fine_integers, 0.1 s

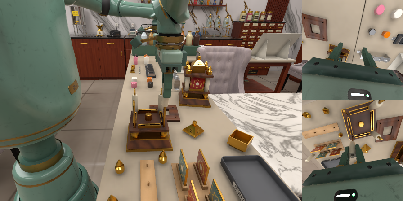R 401 -3 197, 0 0 -100, 0 100 0, 19. L 419 418 201, 0 0 -100, 7 100 0, 59. Base. Camera 325 -437 386, 7 89 -44, 100 -7 2
40116,-254,19724,24,31397,63,1853,41867,41840,20094,1077,31379,23,5904,0,0,0

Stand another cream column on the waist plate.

40078,-278,19081,27,31419,24,1348,41857,41818,20109,1076,31378,27,5904,-1,19,0
